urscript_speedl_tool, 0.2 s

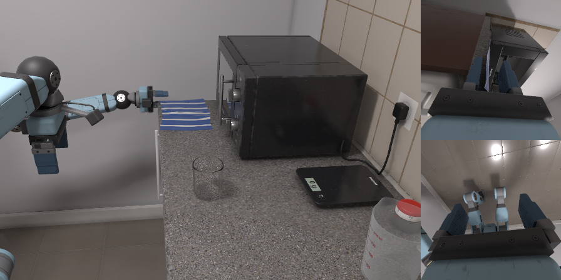R -317 432 701, 0 100 0, 14 0 -99, 94. L -162 616 1460, 99 0 14, 0 -100 0, 33. Camera 617, 2 48 88, 100 -3 0

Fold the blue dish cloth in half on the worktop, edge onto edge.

speedl(in_tool([0.000, 0.000, 0.000, 0.00, 0.00, 0.00]), a=5) # right
rq_move(0) # right
speedl(in_tool([-0.003, 0.000, -0.002, 0.00, 0.00, 0.00]), a=5) # left
rq_move(174) # left
